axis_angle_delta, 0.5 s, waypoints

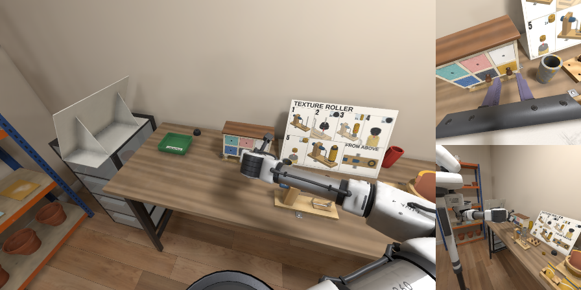R 765 -68 135, 79 -17 -59, -21 -98 0, 33. Base. Camera 253 14 616, 75 12 -65, 16 -99 0

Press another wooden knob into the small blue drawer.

position: -0.6 -12.2 2.2; rotation: 0.27 0.93 -0.24 27.8
base: 0.0 0.0 0.0
